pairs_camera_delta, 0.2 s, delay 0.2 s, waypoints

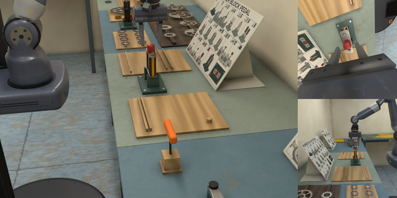R 7 -207 1290, 2 88 47, -99 9 -13, 49. Base. Camera 1456, -2 -88 -47

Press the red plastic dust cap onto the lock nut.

position x=-6 y=-34 z=-20 rotation rx=+0.3 ry=+0.3 rz=+0.3 grip=+9 | base forward=+0 left=+0 turn_left=+0.0
